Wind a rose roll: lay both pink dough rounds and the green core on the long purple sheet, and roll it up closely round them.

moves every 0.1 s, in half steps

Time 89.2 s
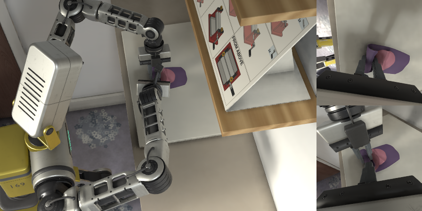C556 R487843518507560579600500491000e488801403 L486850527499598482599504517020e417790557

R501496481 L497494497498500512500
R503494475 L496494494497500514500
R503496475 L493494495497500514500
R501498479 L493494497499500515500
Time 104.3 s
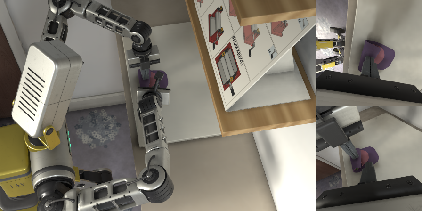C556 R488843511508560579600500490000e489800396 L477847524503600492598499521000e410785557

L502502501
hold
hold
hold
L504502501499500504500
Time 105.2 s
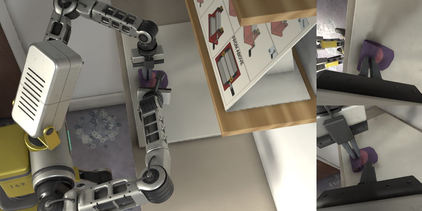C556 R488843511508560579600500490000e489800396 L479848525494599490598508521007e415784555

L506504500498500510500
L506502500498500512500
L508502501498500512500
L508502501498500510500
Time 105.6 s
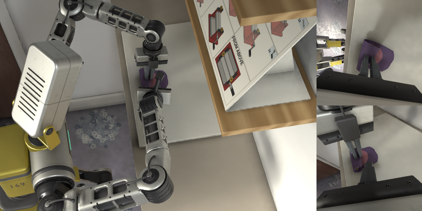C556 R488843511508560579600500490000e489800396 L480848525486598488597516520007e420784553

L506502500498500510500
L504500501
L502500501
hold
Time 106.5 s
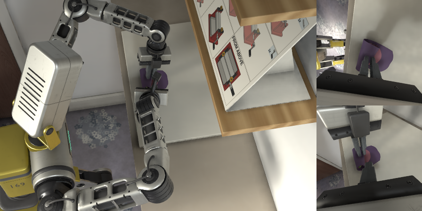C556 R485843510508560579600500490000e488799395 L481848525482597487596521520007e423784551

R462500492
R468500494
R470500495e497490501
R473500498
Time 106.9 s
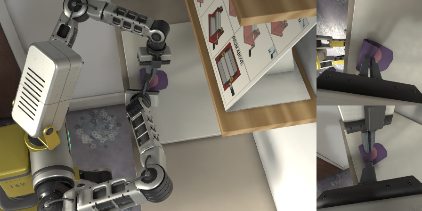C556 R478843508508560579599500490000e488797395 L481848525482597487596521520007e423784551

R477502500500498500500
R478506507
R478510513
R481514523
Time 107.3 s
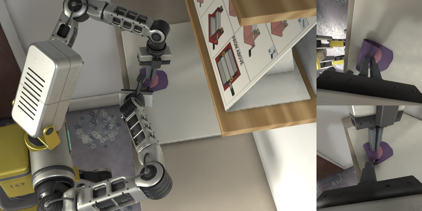C556 R473845510507560579600500491000e488797398 L481848525482597487596521520007e423784551

R486514525
R489512524
R494508521
R499506519
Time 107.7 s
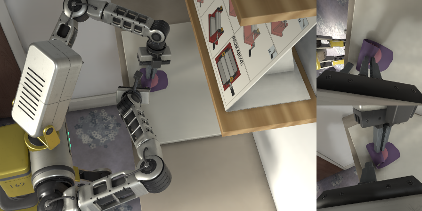C556 R470847515507560579600500491000e487799403 L481848525482597487596521520007e423784551

R501506515
R501502509
hold
hold
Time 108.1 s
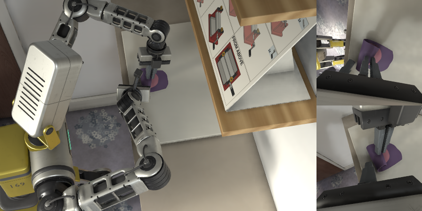C556 R470848517507560580600500491000e487800405 L481848525482597487596521520007e423784551

R500500500
hold
L500500500501500498500
L502496501500500496500
L502494501500500494500
L502494501503500493500
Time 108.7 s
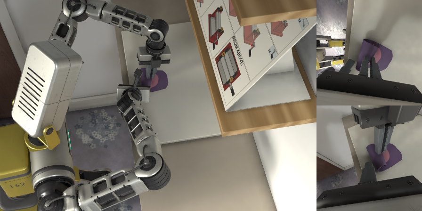C556 R470848517507560580600500491000e487800405 L481847525484598487596518520007e421784552

L500494500503500493500
L500492500501500492500
L497492501502502488500
L497490501503502482500
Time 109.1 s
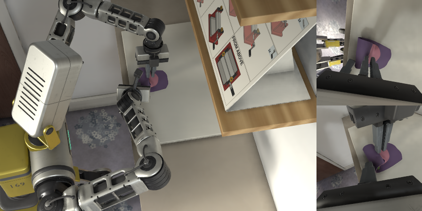C556 R470848517507560580600500491000e487800405 L481846525491599489597511520007e418783553

L494490498504502478500
L490492498505502476500
L488496498504502478500
L487498500503502480500
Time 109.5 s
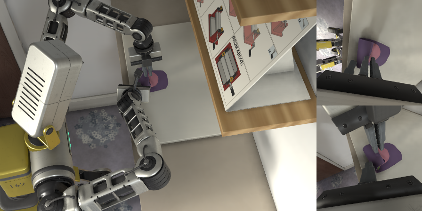C556 R470848517507560580600500491000e487800405 L480844525506600492598496519007e409784557

L485500499504502482500
L486500497504502482500
L486500497503502482500
L486500497502502484500
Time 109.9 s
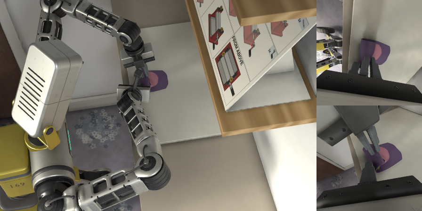C556 R470848517507560580600500491000e487800405 L477844524521598495597480517007e401787560

L491500496502500490500
L496500499
L500500500500500500500
hold
L498500499
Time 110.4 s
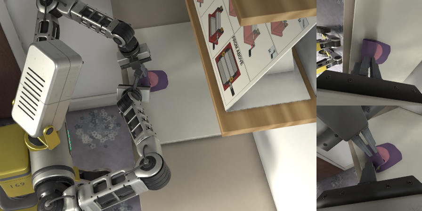C556 R470848517507560580600500491000e487800405 L475844524525597495596476517007e398789561

L490502498501500496500
L482502497503500493503
L482502497502500490500
L485502499502500490500
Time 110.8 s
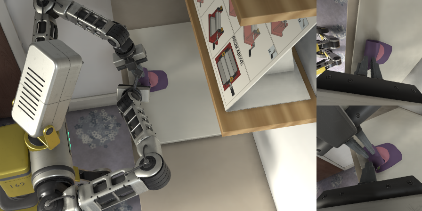C556 R470848517507560580600500491000e487800405 L473844524530595496594471516010e394792563

L490504498501500492500
L494504498501500492500
L498506499
L500508500
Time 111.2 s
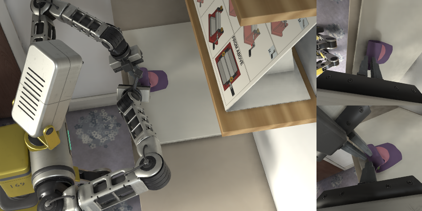C556 R470848517507560580600500491000e487800405 L471845523535594497593466516010e391795564

L500510500
L500512500
L502512501
L504512501
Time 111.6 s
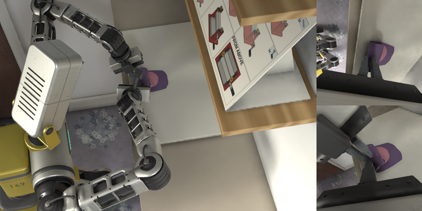C556 R470848517507560580600500491000e487800405 L471848523535594497593466516010e391795564

R503496493 L506508500500500504500
R504492482 L508502501498500510500
R508490479 L510498502498500512500
R508492479 L512498502498500512500
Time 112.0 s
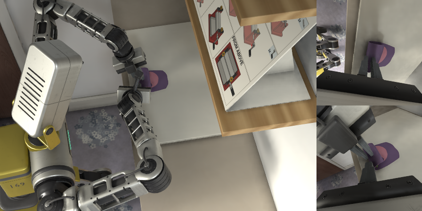C556 R471846514507560580600500491000e487799402 L473848524530595496594471516009e395792563

R510492478 L512498502498500512500
R515490478 L512498502498500512500
R520490482 L512498502498500512500
R522490487 L510500502498500512500
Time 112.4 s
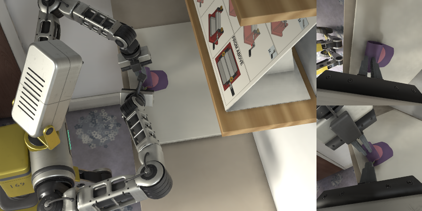C556 R474845510508560580600500491000e488798397 L475848524522597495596479517009e400788561

R524492492 L510500502498500512500
R527496495 L510500502498500512500
R526500499 L512500502498500512500
R525500503 L510500502498500510500
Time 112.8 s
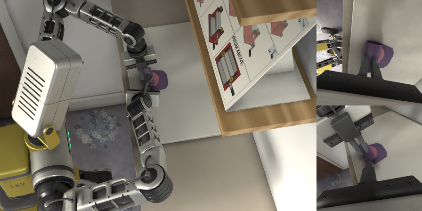C556 R479843508507560580600500491000e488797395 L477848524512599493598489517009e406786558

R526500505e497498501 L510500502498500510500
R528500506 L510502502498500512500
R531498507 L512502502498500512500
R533500508 L512502502498500512500
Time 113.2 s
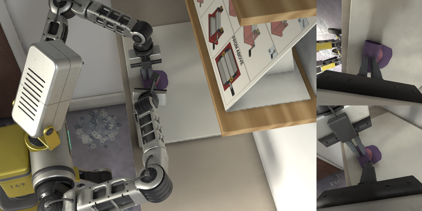C556 R485843510507560579600500491000e488798395 L480847525504600491599498517010e411785556

R535500509 L510504502498500512500
R533502508 L510502502498500510500
R521502506 L506502500500500506500
hold
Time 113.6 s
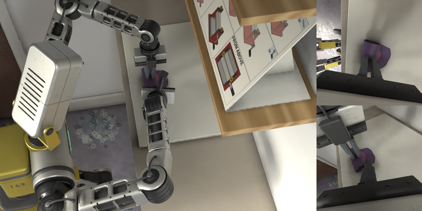C556 R492843511507560579600500491000e489801396 L482847525496599490598505517010e416784554

hold
hold
hold
R492498499 L504502501499500504500
R482494497 L506502500500500506500
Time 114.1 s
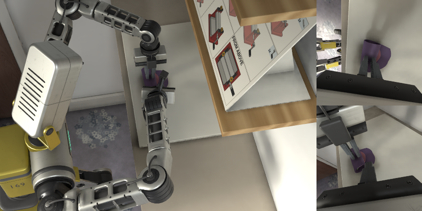C556 R491843511507560580600500491000e489800396 L482847525495599490598506517010e416784554

R479494499 L508502501499500508500
R480496501 L507502503499500508500
R481498506 L507504503497500507500
R482498508 L508502501497500507500
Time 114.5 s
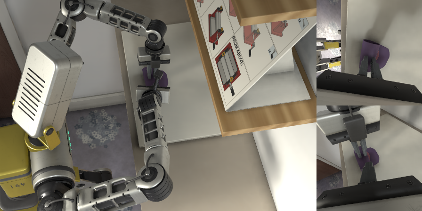C556 R487842511507560580600500491000e488798397 L483848525489599489598513517010e421784552

R484498509 L508502501499500508500
R487498512 L508502501499500508500
R487500519 L507502503499500508500
R486502525 L506502502500500506500
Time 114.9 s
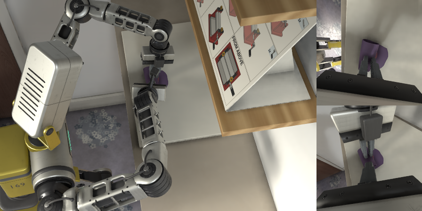C556 R484842514507560580600500491000e487797400 L485848526484598488597518517010e425784550

R490506526 L504502500499500504500
R491508524
R494510515
R497508507
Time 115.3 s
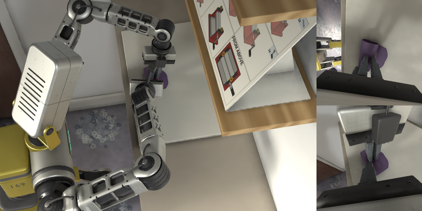C556 R482843519507560579600500491000e486798405 L485848526481597487596521516010e426784549

R501508503
R501508503e499496504
R499510502
R499508502
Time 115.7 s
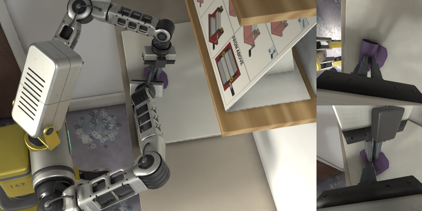C556 R482845520507560580600500491000e486798406 L485848526481597488597520516010e426784549

hold
R500502500
hold
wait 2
L499496502501500496500
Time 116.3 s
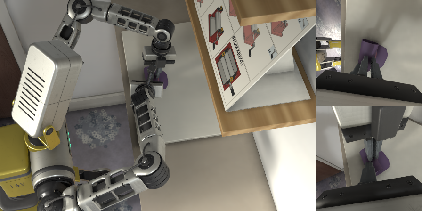C556 R482846520507560580600500491000e486798406 L485848526482597488597520516010e426784549

L499492502503500493500
L500490500502500490500
L500490500502500490500
L498490499503500486500
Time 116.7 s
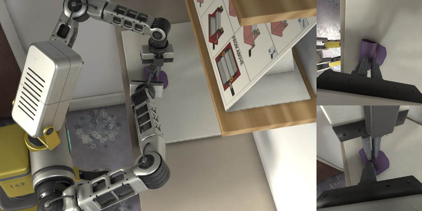C556 R482846520507560580600500491000e486798406 L485846526489599489598513517010e423783550

L496492499503500482500
L492494499504500478500
L488494498504500478500
L486494497504500478500
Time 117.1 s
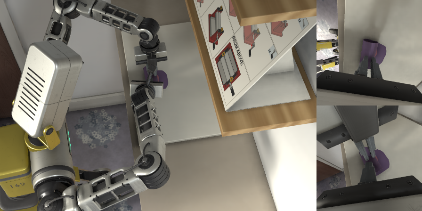C556 R482846520507560580600500491000e486798406 L483844525505600492599497517010e415783554

L485498499503500480500
L485500499503500480500
L484502498504500478500
L482502497504500478500
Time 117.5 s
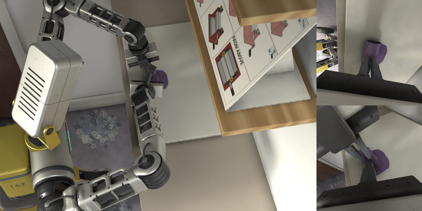C556 R482846520507560580600500491000e486798406 L480844525520598495597481516010e405785558

L484504498503500480500
L488504498503500480500
L492506499503500480500
L496506499
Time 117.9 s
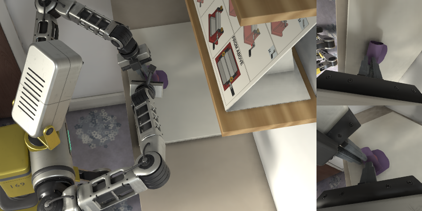C556 R482846520507560580600500491000e486798406 L478845525535594497593466516010e397790562

L501508498
L502510501500500500500
L502510501
L502510501
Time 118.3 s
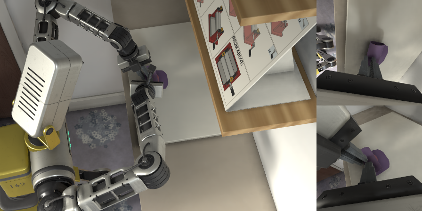C556 R482846520507560580600500491000e486798406 L478847525535594497593466516010e396791562

L503510499
hold
hold
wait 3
R501494498 L502500501
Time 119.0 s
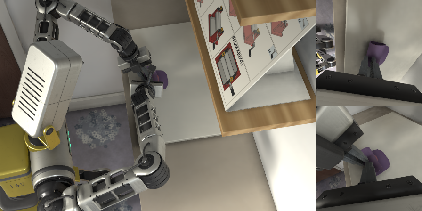C556 R482846520507560580600500491000e486798406 L478848525535594497593466516010e397791562

R502490494 L504500501
R504488491 L506502502
R504490489 L506502502
R507492486502502501500 L506500502500500504500
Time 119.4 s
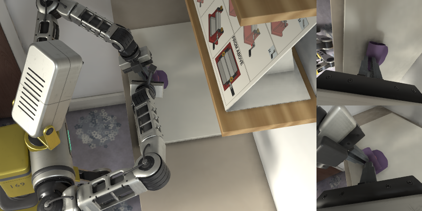C556 R482844518507560580600500491000e486797404 L479848525535594497593466516009e397790562

R510494480 L508498501499500508500
R515496476500500500500 L510498502498500512500
R518496475 L510498502498500512500
R518498479 L511498500498500512500
